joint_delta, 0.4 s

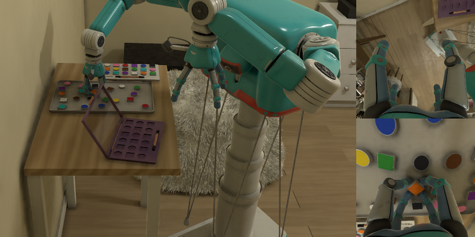R joints 51 81 -75 100 84 -63 108, 407 -455 17, 0 0 -100, 24 -97 0, 30, tips 0 -21 123, 22 0 123, 0 22 123, -21 0 123. L joints 86 59 -46 101 -76 115 -26, 431 243 359, 0 0 -100, 0 -100 0, 126, tips 0 73 123, 73 0 123, 0 -73 123, -73 0 123. Torso joints 455. Base. Camera 1069 1075 911, -49 -70 -52, -84 54 6

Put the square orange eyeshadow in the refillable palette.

R503504502505503495501479t500504500i494500500m500496500r506500500 B500500500
